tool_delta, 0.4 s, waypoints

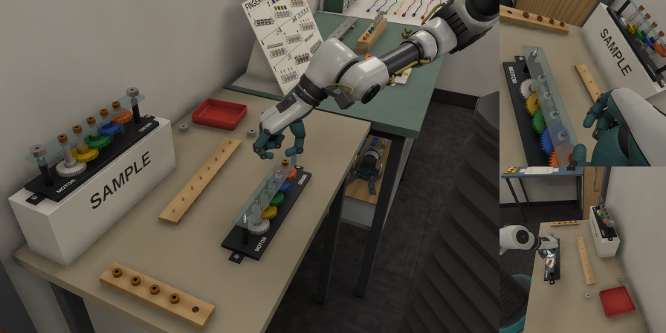R 61 510 723, 0 100 1, -97 0 -24, 13, tips 17 27 106, 18 66 107, 6 43 73, -10 40 65, -21 39 58. Base. Camera 608, 0 59 81, 100 0 0

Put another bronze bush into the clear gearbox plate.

R606613500501501476501t500499500i500501500m500500501r500500501l500500500 B500500500
